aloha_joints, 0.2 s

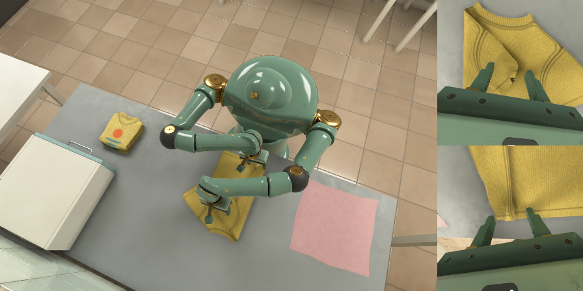R joints 126 13 -83 125 -108 93 -95, 384 43 31, -2 25 -97, 0 -97 -25, 60. L joints 132 -7 -101 62 141 -119 106, 623 -29 33, 11 23 -97, 1 -97 -23, 60. Torso joints 79. Base. Camera 760 42 1060, -35 -17 -92, -39 92 -2
[2.305, -0.117, -1.770, 1.087, 2.461, -2.075, 1.857, 0.54, 2.193, 0.232, -1.442, 2.175, -1.880, 1.631, -1.666, 0.55, 0.079, 0.000, 0.000, 0.000]

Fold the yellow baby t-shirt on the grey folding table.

[2.265, -0.039, -1.701, 1.148, 2.412, -1.979, 1.809, 0.54, 2.265, 0.137, -1.494, 2.092, -1.835, 1.726, -1.710, 0.55, 0.079, 0.000, 0.000, 0.000]
